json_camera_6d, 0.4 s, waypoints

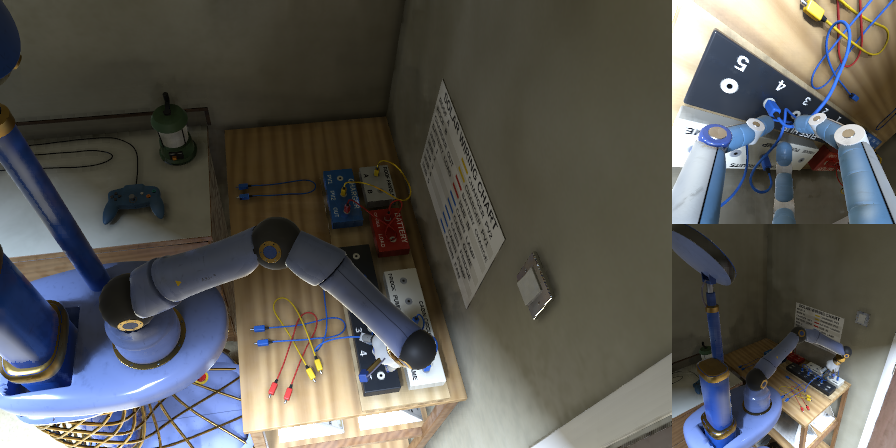R 101 275 1267, -19 17 97, -20 -97 13, 26, tips 0 -21 147, 18 10 146, -18 11 146. Base. Camera 2098, 4 -56 -83
{"arm": {"position": [0.101, 0.275, 1.267], "rotation": [-0.960, 0.171, -0.221, -0.203, -0.971, 0.129], "gripper": 0.026, "thumb": [0.000, -0.021, 0.147], "index": [0.018, 0.010, 0.146], "middle": [-0.018, 0.011, 0.146]}, "base": [0.000, 0.000, 0.000]}

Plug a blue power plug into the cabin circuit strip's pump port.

{"arm": {"position": [0.091, 0.232, 1.238], "rotation": [-0.792, 0.506, -0.341, -0.603, -0.733, 0.314], "gripper": 0.025, "thumb": [0.000, -0.021, 0.147], "index": [0.018, 0.010, 0.146], "middle": [-0.017, 0.010, 0.146]}, "base": [0.000, 0.000, 0.000]}
